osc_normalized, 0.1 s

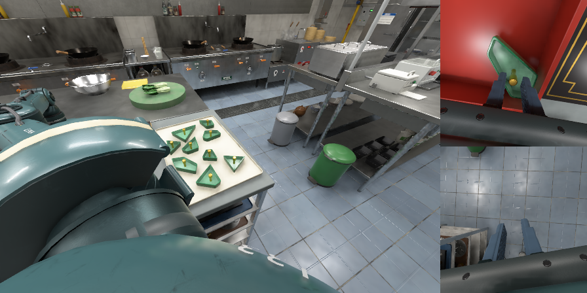R 477 -212 1018, 42 0 -91, 0 -100 0, 25. L -73 790 879, -5 -12 -99, 95 -31 -1, 25. Base. Head 50 42. Camera 83 64 1306, 48 57 -67, 77 -64 0

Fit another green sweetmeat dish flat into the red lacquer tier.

[0.000, 0.000, 0.000, 0.000, 0.000, 0.000, 0.54, -0.001, 0.000, 0.100, 0.000, 0.000, 0.000, 0.55, 0.000, 0.000, 0.000, 0.000, 0.000]
